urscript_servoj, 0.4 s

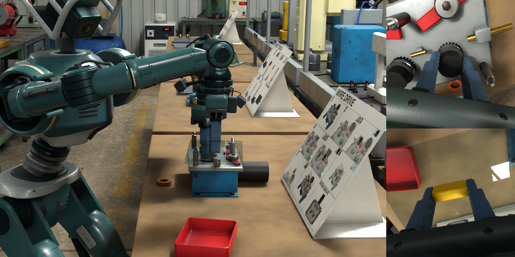R joints 106 28 -90 67 -80 103 -161, 558 -187 180, 0 0 -100, -36 93 0, 43. L joints 108 15 -99 89 -73 86 67, 454 13 109, 0 0 -100, -8 -100 0, 30. Torso joints 327. Base. Camera 1095 -1500 554, -40 89 -23, 91 41 1
servoj([1.8450, 0.4967, -1.5633, 1.1729, -1.3985, 1.7928, -2.8084]) # right
rq_move(155) # right
servoj([1.8823, 0.2632, -1.7365, 1.5447, -1.2667, 1.5022, 1.1642]) # left
rq_move(186) # left
set_torso([0.327])
set_base([0.000, 0.000, 0.0000])

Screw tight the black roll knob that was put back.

servoj([1.8425, 0.4986, -1.5639, 1.1763, -1.3995, 1.7899, -2.8074]) # right
rq_move(178) # right
servoj([1.8303, 0.2658, -1.6733, 1.5413, -1.3203, 1.5484, 0.2801]) # left
rq_move(254) # left
set_torso([0.329])
set_base([0.000, 0.000, 0.0001])
